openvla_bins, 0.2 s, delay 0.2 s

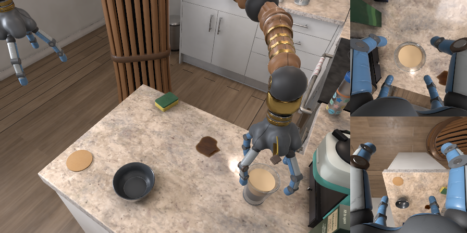R -500 -192 852, -1 69 73, 98 -14 15, 195, tips 0 -110 179, 109 0 179, 0 109 179, -109 0 179. L 268 156 730, 4 82 57, -89 29 -35, 144, tips 0 82 179, 82 0 179, 0 -82 179, -82 0 179. Camera 800, 1 -69 -72

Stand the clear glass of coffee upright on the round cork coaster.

128 128 128 128 128 128 255 128 128 128 128 128 128 128 128 128 128 128 128 128 134 135 128 128 128 164 128 116 127 120 128 128 128 136 128 136 128 128
